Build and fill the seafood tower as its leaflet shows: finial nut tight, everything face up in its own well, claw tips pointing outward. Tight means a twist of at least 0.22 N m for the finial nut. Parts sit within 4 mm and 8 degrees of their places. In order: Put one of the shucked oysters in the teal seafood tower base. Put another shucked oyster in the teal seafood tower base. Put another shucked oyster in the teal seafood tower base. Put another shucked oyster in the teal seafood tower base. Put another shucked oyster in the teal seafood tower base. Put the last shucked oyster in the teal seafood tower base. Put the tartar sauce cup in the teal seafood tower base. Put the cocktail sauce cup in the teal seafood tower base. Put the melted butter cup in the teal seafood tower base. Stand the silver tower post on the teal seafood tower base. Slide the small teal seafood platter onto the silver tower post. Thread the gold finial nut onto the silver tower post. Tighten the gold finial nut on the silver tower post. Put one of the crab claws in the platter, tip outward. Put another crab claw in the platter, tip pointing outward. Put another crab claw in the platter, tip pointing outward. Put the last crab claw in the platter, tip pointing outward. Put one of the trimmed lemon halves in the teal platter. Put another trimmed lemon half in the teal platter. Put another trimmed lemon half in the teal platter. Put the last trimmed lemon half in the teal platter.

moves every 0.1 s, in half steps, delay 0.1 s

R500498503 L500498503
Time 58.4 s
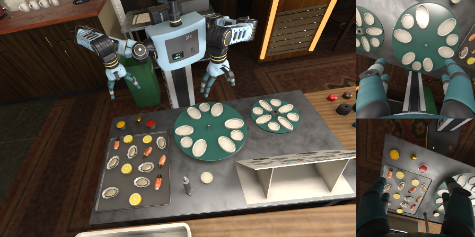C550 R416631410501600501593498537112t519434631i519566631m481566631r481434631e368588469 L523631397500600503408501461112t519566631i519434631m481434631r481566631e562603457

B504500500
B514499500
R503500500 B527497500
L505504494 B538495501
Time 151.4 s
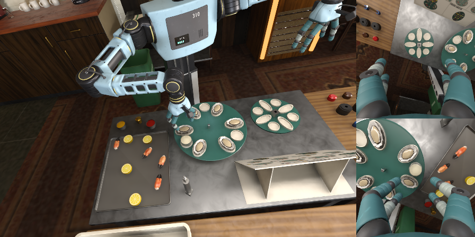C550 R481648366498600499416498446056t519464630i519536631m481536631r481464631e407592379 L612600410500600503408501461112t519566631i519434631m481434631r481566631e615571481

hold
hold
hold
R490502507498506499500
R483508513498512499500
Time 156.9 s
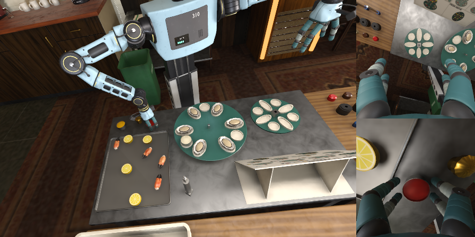C550 R428700410499600501447498585058t519463630i519537631m481537631r481463631e377588410 L612599410500600503408501461112t519566631i519434631m481434631r481566631e615571481

Rt500505500i500495500
Rt500505500i500495500m500495500r500505500
Ri500495500m500495500r500505500
Rt500504500i500495500r500505500
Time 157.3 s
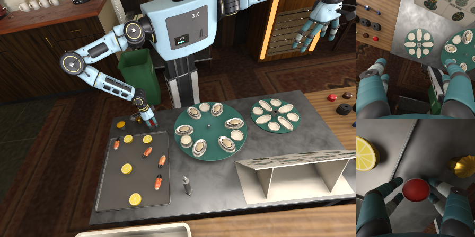C550 R428700410499600501447498585047t519469630i519532631m481532631r481468631e377588410 L612599410500600503408501461112t519566631i519434631m481434631r481566631e615571481

Rt500504500i500495500m500495500r500505500
Rt500504500i500495500m500495500r500505500
Rt500499500i500501500m500499500r500499500
Rt500503500i500492499m500493499r500507499
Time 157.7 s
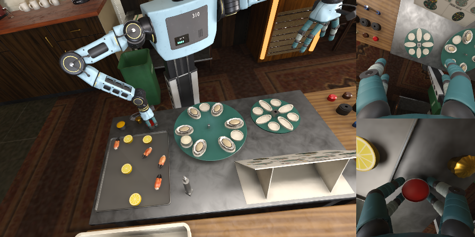C550 R428700410499600501447498585041t519472631i519529631m481529631r481472631e377588410 L612599410500600503408501461112t519566631i519434631m481434631r481566631e615571481

Rt500509498i500485496m500486496r500514496
Rt500513497i500479494m500480494r500521494
hold
hold
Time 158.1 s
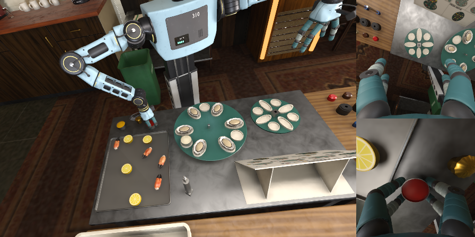C550 R428700410499600501447498585037t519473630i519526631m481526630r481474630e377588410 L612599410500600503408501461112t519566631i519434631m481434631r481566631e615571481

R499492502i500483495r500517495
R499484502
R499470502t499512497i500485496r500515496
R500456500
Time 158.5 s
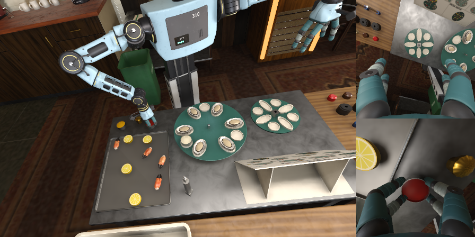C550 R428699410499600501447498585034t519473630i519523630m481526630r481477630e377587410 L612599410500600503408501461112t519566631i519434631m481434631r481566631e615571481

R510442490500504500500
R522434479500508500500i500488496m500482495r500512496
R541436463500512500500
R554442453500516500500
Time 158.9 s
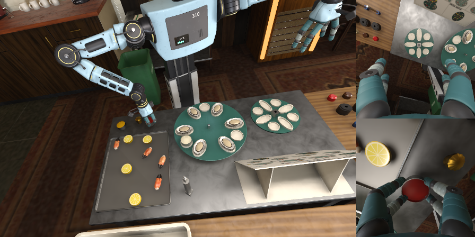C550 R430689407499600501450498586033t519473630i519523630m481526630r481478630e375582414 L612599410500600503408501461112t519566631i519434631m481434631r481566631e615571481

R563448444500518500500
R566450439500520500500
R571452443500520500500
R578456453500522500500
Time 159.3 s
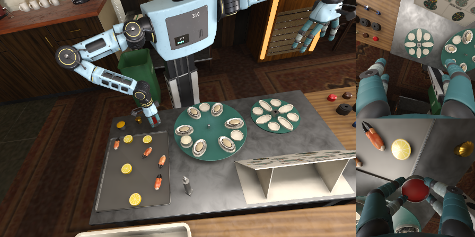C550 R440680398499600502459498591033t519473630i519523630m481526630r481478630e376584410 L612600410500600503408501461112t519566631i519434631m481434631r481566631e615571481

R588466477498520499500e545542431
R594476499498520499500
R599484517498518499500
R598488529500518500500
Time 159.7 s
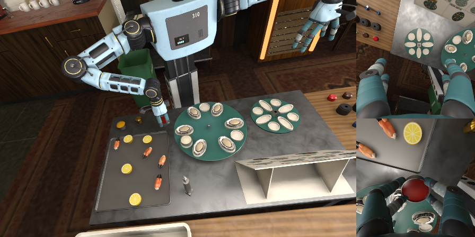C550 R456675394499600502470498596033t519473630i519523630m481526630r481478630e383591400 L612599410500600503408501461112t519566631i519434631m481434631r481566631e615571481

R597492533500518500500
R594492534500518500500
R595494536500516500500
R594492541501516498500
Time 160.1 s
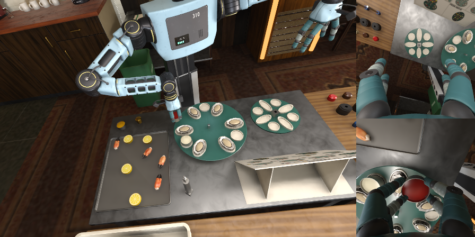C550 R472673399499600502481498598033t519473630i519523630m481526630r481478630e397600388 L612600410500600503408501461112t519566631i519434631m481434631r481566631e615571481

R592492547500514497500
R589492555500512497500
R586496562498510499500
R583498565500508500500
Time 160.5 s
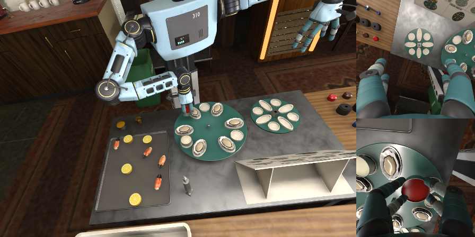C550 R488673407499600502489498599033t519473630i519523630m481526630r481478630e414609381 L612600410500600503408501461112t519566631i519434631m481434631r481566631e615571481

R583498570501508498500
R580500570501506498500
R576510565500506497500
R569524558500506497500
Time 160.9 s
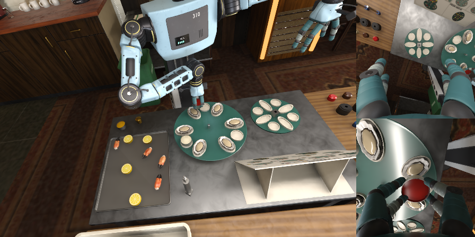C550 R502673418499600502493498600033t519474630i519523630m481526630r481478630e433617380 L612600410500600503408501461112t519566631i519434631m481434631r481566631e615571481

R550542544
R527556527
R508558513
R499550504
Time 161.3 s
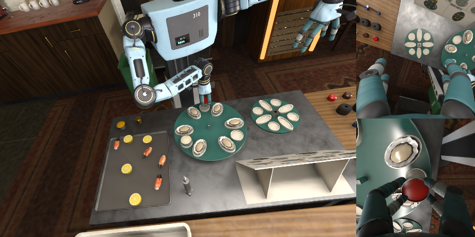C550 R511680425499600501495498600033t519474630i519523630m481526630r481478630e445623384 L612600410500600503408501461112t519566631i519434631m481434631r481566631e615571481

R496536502
R494524501500500500500
hold
hold
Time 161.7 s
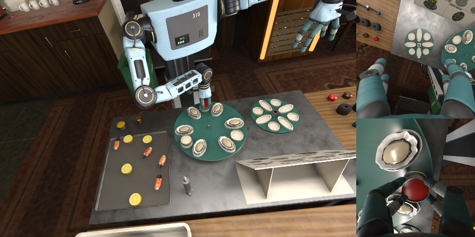C550 R510686425499600502495498600033t519474630i519523630m481526630r481478630e444625385 L612600410500600503408501461112t519566631i519434631m481434631r481566631e615571481

hold
R496502499
R493502500t499509498i501491498m501486497r501508498
Rt500503499i500497499m500495499r500503499
Rt500499500i500501500m500501500r500499500
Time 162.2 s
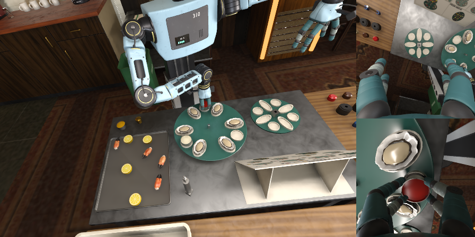C550 R510686425500600502495498600033t519474630i519523630m481527630r481478630e444625385 L612600410500600503408501461112t519566631i519434631m481434631r481566631e615571481

Rt500497500i500503500m500503500r500497500
Rt500495500i500505500m500505500r500495500
Rt500490500i500512500m500509500r500488500
Rt499492501i500512501m500509501r500487501
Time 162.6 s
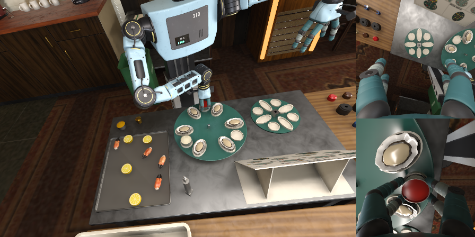C550 R510687425499600502495498600041t519470630i519527630m481530630r481474630e444625385 L612600410500600503408501461112t519566631i519434631m481434631r481566631e615571481

Rt499496501i500508501m500505501r500491501
Rr500496501
hold
Rm500499500
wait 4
R496498502
hold
hold
hold
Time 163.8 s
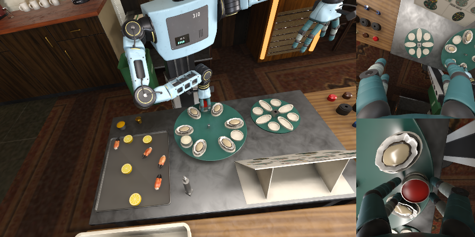C550 R510686425499600502495498600056t518464631i519536631m481536631r481463631e444625385 L612600410500600503408501461112t519566631i519434631m481434631r481566631e615571481

R497484500
R494466498
R487448491
R474442481500496500500
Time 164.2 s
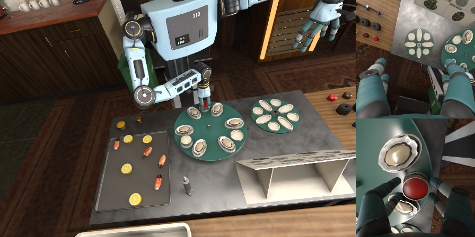C550 R509683425500600502495498600056t518464631i519536631m481536631r481463631e443625385 L612600410500600503408501461112t519566631i519434631m481434631r481566631e615571481

R449450461500490500500
R426466442500482500500
R411480428500478500500
R406490425500476500500
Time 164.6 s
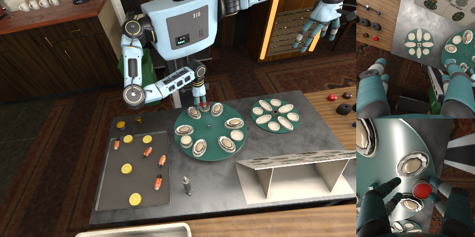C550 R501676418500600502489498599056t518464631i519536631m481536631r481463631e435619381 L612600410500600503408501461112t519566631i519434631m481434631r481566631e615571481

R408494423499476502500
R406498422499474502500t500499500i500501500m500501500e387436512
R402500427499474502500
R399504432499474502500
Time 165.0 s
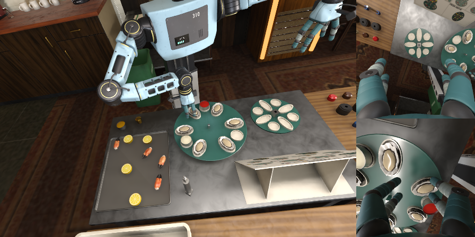C550 R485675404500600502474498597056t518464631i519536631m481536631r481463631e415610381 L612599410500600503408501461112t519566631i519434631m481434631r481566631e615571481

R395506441500474500500
R390506447500474500500r500499500
R388506456500474500500
R385506464499474502500
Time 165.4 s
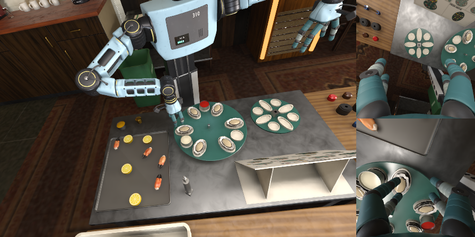C550 R468676394500600502460498592057t518463631i519537631m481537631r481463631e396600388 L612600410500600503408501461112t519566631i519434631m481434631r481566631e615570481

R385510471499474502500
R383510477499474502500t500499500i500501500m500501500
R382512479499472502500
R381512480499472502500
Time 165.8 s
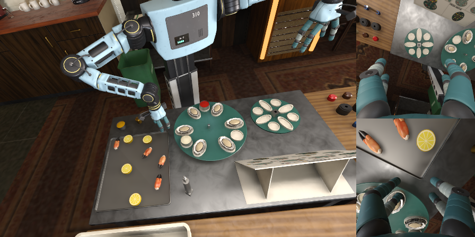C550 R448677389499600502446498584058t518463631i519537631m481537631r481463631e382590401 L612600410500600503408501461112t519566631i519434631m481434631r481566631e615570481

R381510483499472502500
R382510489500474500500r500499500
R381510498500474500500e473454574
R380512512500474500500
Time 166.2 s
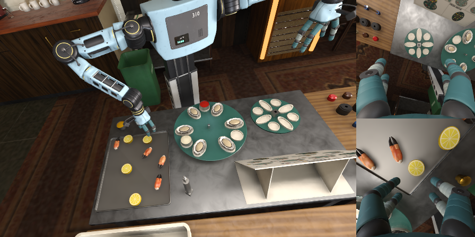C550 R428679386499600502434498575059t518462631i519537631m481537631r481463631e375581414 L612599410500600503408501461112t519566631i519434631m481434631r481566631e615570481

R384510527499474502500
R389510543499474502500
R396506558499476502500
R401502569500478500500
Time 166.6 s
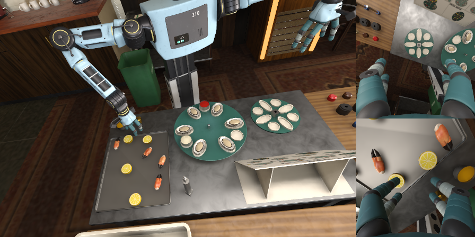C550 R409681390499600501423498564059t518462631i519537631m481537631r481462631e372573426 L612599410500600503408501461112t519566631i519434631m481434631r481566631e615570481

R403500576500478500500
R406500578500478500500e510448554
R412504577499480502500
R420510570499482502500
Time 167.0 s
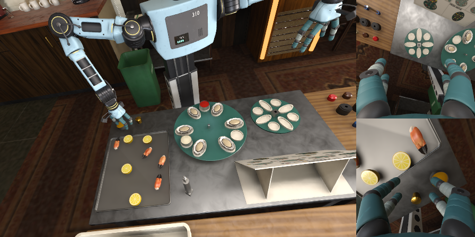C550 R392682402499600501415499553059t518462631i519537631m481537631r481462631e373563437 L612599410500600503408501461112t519566631i519434631m481434631r481566631e615570481

R433520558502486501500
R449530542502490501500
R467532525
R479530515
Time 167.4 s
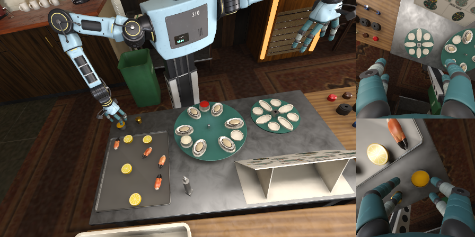C550 R382685411499600501411499547059t518462631i519537631m481537631r481462631e374559439 L612599410500600503408501461112t519566631i519434631m481434631r481566631e615570481

hold
R496508505
R500502503
hold
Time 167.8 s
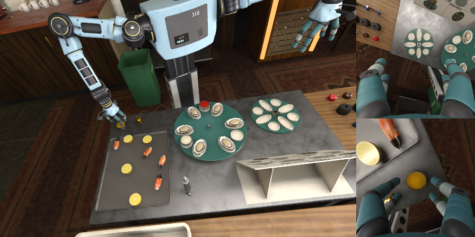C550 R380689412498600501411498546059t518462631i519537631m481537631r481462631e373562437 L612599410500600503408501461112t519566631i519434631m481434631r481566631e615570481

hold
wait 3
R502500501
hold
hold
